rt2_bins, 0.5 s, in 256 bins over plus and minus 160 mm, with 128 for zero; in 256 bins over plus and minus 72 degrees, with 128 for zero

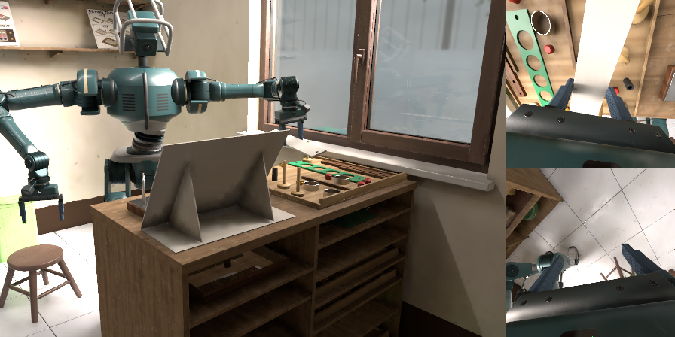R 281 -381 684, 0 0 -100, 0 -100 0, 110. L 390 518 953, -6 13 -99, 13 -98 -14, 59. Base. Camera 1867 -84 1244, -93 28 -25, 29 96 2

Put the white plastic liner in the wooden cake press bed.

0 128 128 128 128 128 128 0 134 85 132 121 130 103 131 128 128 128
